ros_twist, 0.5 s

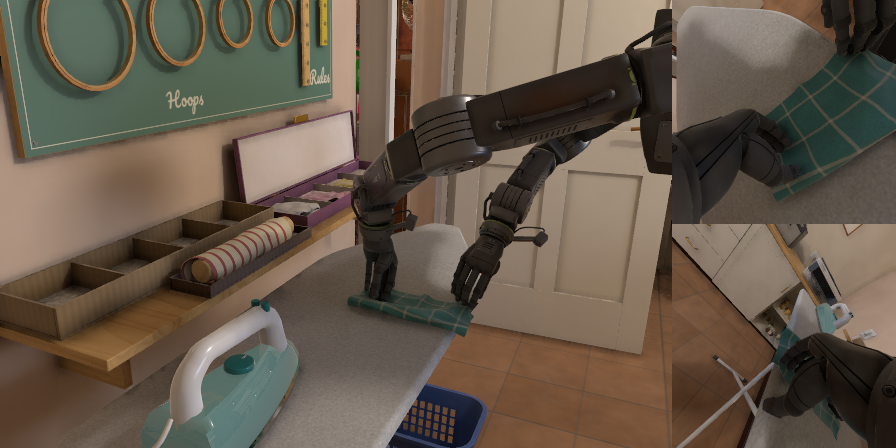R 364 68 894, 21 10 -97, 1 99 11, 49, tips 12 8 104, 17 70 105, 3 70 105, -11 70 102, -23 73 92. L 526 154 900, -3 50 -87, -4 87 50, 25, tips 12 -20 104, 18 -57 105, 3 -58 105, -11 -59 102, -23 -60 92. Base. Camera 89 1080 1366, 47 -83 -30, -87 -50 0

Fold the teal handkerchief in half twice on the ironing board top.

right_twist: {linear: {x: 0.000, y: 0.000, z: 0.000}, angular: {x: 0.00, y: 0.00, z: 0.00}}
right_gripper: {position: 0.050}
right_thumb: {thumb_x: 0.000, thumb_y: 0.000, thumb_z: 0.000}
right_index: {index_x: 0.000, index_y: 0.000, index_z: 0.000}
right_middle: {middle_x: 0.000, middle_y: 0.000, middle_z: 0.000}
right_ring: {ring_x: 0.000, ring_y: 0.000, ring_z: 0.000}
right_little: {little_x: 0.000, little_y: 0.000, little_z: 0.000}
left_twist: {linear: {x: 0.007, y: 0.014, z: 0.000}, angular: {x: 0.00, y: -0.01, z: 0.08}}
left_gripper: {position: 0.027}
left_thumb: {thumb_x: 0.000, thumb_y: 0.000, thumb_z: 0.000}
left_index: {index_x: 0.000, index_y: 0.000, index_z: 0.000}
left_middle: {middle_x: 0.000, middle_y: -0.002, middle_z: -0.001}
left_ring: {ring_x: 0.000, ring_y: 0.000, ring_z: 0.000}
left_little: {little_x: 0.000, little_y: 0.000, little_z: 0.000}
cmd_vel: {linear: {x: 0.000, y: 0.000}, angular: {z: 0.000}}
